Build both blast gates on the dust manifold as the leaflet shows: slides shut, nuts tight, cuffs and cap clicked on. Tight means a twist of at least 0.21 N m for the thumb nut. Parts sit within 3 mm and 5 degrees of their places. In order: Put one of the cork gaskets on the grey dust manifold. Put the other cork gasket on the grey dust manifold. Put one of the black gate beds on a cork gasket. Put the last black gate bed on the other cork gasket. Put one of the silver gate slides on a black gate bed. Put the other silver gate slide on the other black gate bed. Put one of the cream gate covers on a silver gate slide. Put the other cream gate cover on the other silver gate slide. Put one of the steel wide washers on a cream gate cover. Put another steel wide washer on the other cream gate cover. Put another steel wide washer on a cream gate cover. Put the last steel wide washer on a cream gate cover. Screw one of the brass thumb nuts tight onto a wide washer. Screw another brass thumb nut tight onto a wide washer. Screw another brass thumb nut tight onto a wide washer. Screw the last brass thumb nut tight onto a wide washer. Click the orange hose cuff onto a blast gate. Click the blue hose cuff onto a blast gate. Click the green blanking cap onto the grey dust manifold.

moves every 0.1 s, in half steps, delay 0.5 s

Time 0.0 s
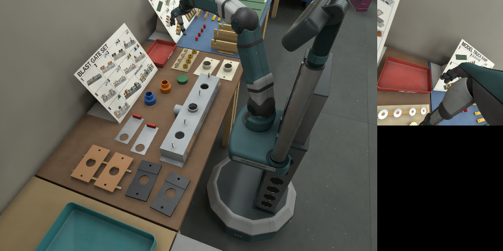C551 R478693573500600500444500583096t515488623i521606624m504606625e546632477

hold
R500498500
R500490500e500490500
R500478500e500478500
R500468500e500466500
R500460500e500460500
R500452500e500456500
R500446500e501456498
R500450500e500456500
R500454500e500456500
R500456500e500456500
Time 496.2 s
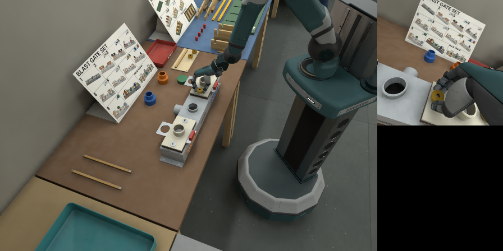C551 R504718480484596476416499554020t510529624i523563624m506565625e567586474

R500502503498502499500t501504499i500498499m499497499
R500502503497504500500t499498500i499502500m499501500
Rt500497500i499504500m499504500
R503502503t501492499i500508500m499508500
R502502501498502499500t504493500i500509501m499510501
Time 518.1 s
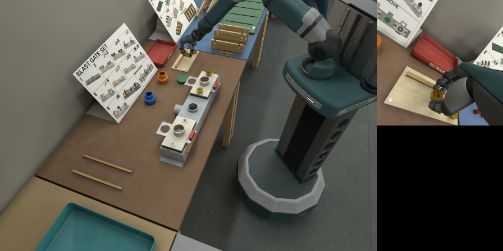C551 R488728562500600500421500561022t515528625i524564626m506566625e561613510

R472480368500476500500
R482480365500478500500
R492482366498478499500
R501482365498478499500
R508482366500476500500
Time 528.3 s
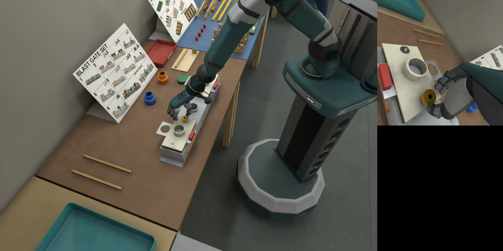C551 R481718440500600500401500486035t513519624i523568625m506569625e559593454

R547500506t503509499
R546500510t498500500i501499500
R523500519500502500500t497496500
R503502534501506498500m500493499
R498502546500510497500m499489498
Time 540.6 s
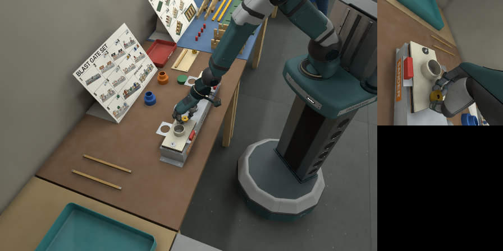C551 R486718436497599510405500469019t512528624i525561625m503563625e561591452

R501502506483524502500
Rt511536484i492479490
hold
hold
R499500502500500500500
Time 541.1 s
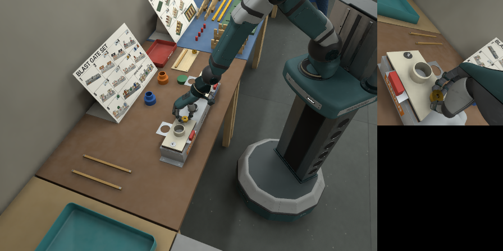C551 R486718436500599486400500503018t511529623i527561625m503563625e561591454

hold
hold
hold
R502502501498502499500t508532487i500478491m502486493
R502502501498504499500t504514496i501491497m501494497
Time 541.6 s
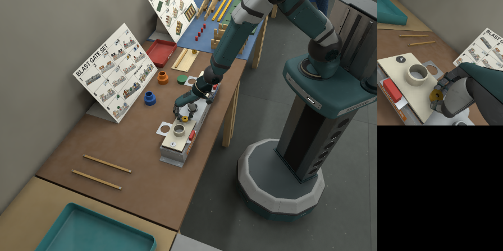C551 R486718437498598482400499509019t513528624i521564626m503561624e561591454

Rt500499500i499501500m499500500
R500502500497504500500t500497500i498503500m499502500
Rt500496500i498504500m499504500
R502502501503498500500t502492500i500509499m501510500
R501500496517476498500i502507499m501511500
R499500489533454501500t502497501i503503500m503511501
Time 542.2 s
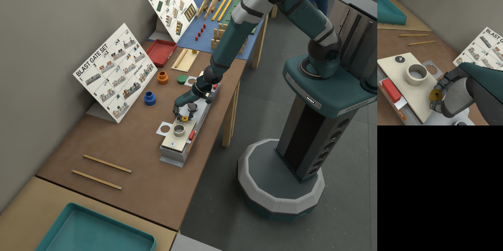C551 R486718437498598481401500510022t513527624i522566626m503562625e561591454

R499500489543438505500m503505500
R502500488549430510500m502499500
R505500491545434514500t501501500i501499500m501497500
R506502492538444516500t501506500i501495500m500496501
R504502495524466512500m500496501
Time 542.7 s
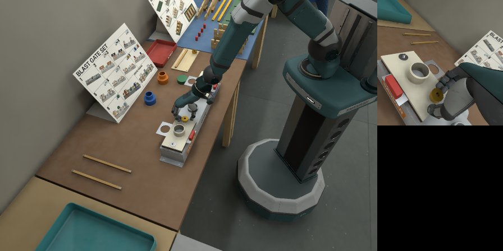C551 R487718436500600492400500495040t514519624i522574625m504575625e561591453

Rt500505500i500494500m500495500
Rt500505500i500494500m500494500
R502504501t499500500i500494500m500494500
Ri500494500m500495500
Ri500494500m500494500
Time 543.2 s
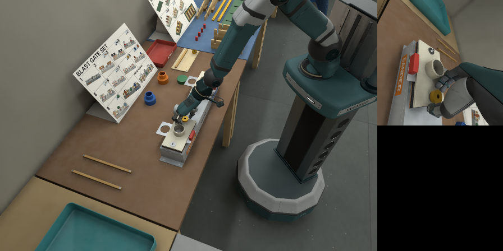C551 R487718436484596524416500446032t515524625i523570626m506572626e561591451

Rt501509498i500495498m500496498
Rt502525492i499489496m500491495
Rt504538485i498483493m499484492
Rt505541482i497481493m499481491
hold
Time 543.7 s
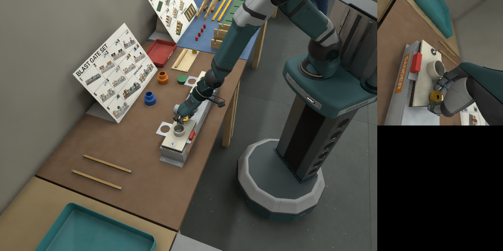C551 R486718435484596525416500445025t515524625i523564626m506564626e561591451

R500504503498502499500i497481493
R499502504491514492500
R496502505482528487500
R495502506476536488500
R496502507475538489500
R497502510474540491500t510540482
R497502510474540491500
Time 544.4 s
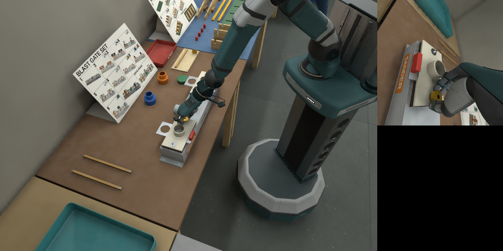C551 R487718436485596524416500447021t514527624i524562625m506564625e561591451

R498502512474540494500
R500502513473542495500i496484493m498479490
R500502513471542497500
R500502513474538499500
R499500510483524502500t511538482
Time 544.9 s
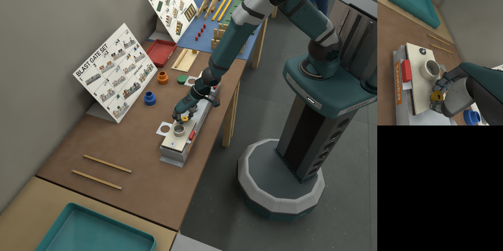C551 R486718435498600505403500475020t512528624i525560625m507565625e561591452

Rt512537482i495482492
hold
R499500507498504499500
hold
Rt511537483i495479491
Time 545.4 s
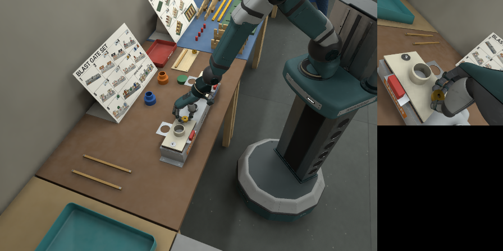C551 R487718436499599483400500507019t511529624i526561625m503565625e561591454

R500500500500500500500
hold
hold
hold
R499500504497504500500t510532486i495481492m502482492
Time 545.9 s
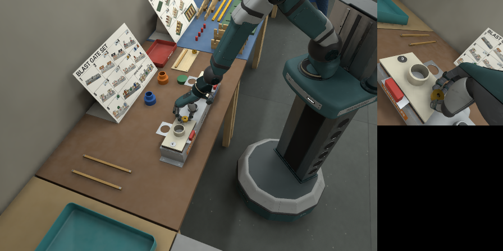C551 R487718436499598482400500509019t513530623i526562625m503565625e561591454

R499500507497506500500t504514496i497492497m501492497
R498500506497506500500t500499500i500501500m499500500
R499500504t500498500i500503500m499503500
Rt500496500i500505500m499505500
R499500502502498501500t502492500i500510500m501511500
R498500496516478500500t502492500i498509500m501511500
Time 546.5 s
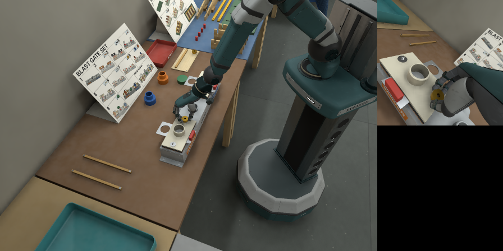C551 R487718436498598482400500509019t513529624i526562625m504565625e560591454

R501500490531454500500t502496500i498505500m503508500
R502500488544438503500t501500500m502500500
R502500488549430510500i499499500m502496500
R504502493545434514500
R505502494538444516500t500504500i500495500m500496500
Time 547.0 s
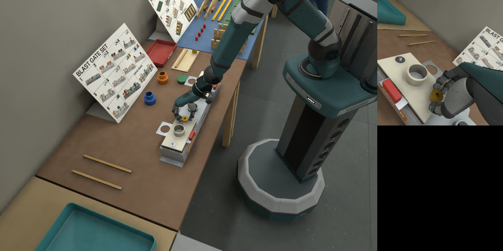C551 R486718437498598482400499509035t513522624i526571625m504573625e560591454

R507502495524466512500m500496500
Ri500495500m500496500
Rt500503500i500495500m500496500
R500504500i500495500m500496500
Rt500503501i500495500m500496501
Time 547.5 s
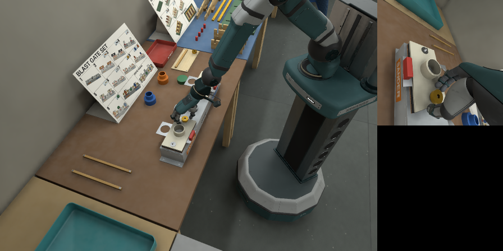C551 R486718436490598519411500454038t515520624i524573625m507574625e561591451

Rt500498501i500495500m500496501
Rt500498500i500494500m500495500
Ri500494500m500499500
Rt501510498i500496498m500496498
R502506504500504497500t502526493i499489496m499489495
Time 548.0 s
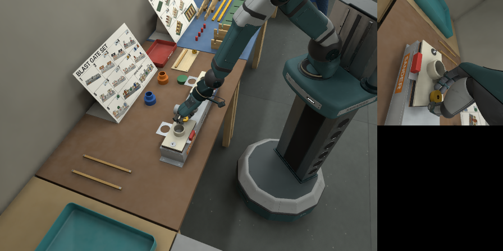C551 R487718435484596525416500445026t515525625i523565626m506566626e561591451

R501504506491514492500t504538485i497483492m499482491
R498502506482528490500t505540482i497480491m499480490
R496502507476536488500t505539483
R496500507476538488500i497481492
R498502509475538489500
R498502509474538494500t509539483
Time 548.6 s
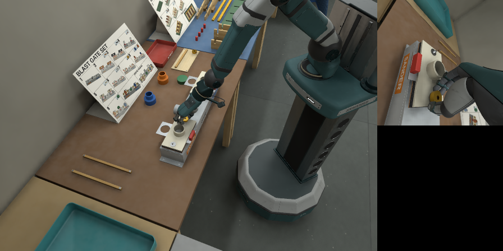C551 R486718435485596524415500447022t515526624i524562625m506564625e561591451

R499500510473540495500
R499500510473540495500
R501502511473538498500t514538483m498478490
R501502511474536499500
R501502508483524499500t518538483
